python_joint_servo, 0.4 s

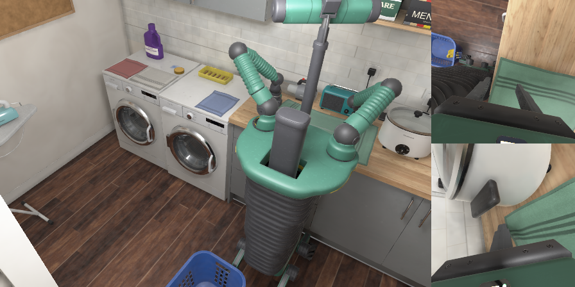R joints 24 59 41 104 -119 58 14, 645 -245 993, 61 -43 -67, -74 0 -67, 0. L joints 81 46 75 143 -69 48 -43, 318 266 1002, 0 0 -100, 100 0 0, 67. Torso joints 752. Base. Camera -1240 -322 2205, 64 40 -66, 54 -84 1
right.servo_j([0.411, 1.026, 0.722, 1.818, -2.084, 1.014, 0.237])
right.gripper.move(0.000)
left.servo_j([1.414, 0.806, 1.310, 2.491, -1.202, 0.846, -0.744])
left.gripper.move(0.067)
torso.move(0.752)
base.move(0.000, 0.000, 0.000)

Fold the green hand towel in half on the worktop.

right.servo_j([0.483, 0.940, 0.760, 1.931, -1.997, 0.955, 0.178])
right.gripper.move(0.040)
left.servo_j([1.422, 0.802, 1.316, 2.496, -1.200, 0.844, -0.745])
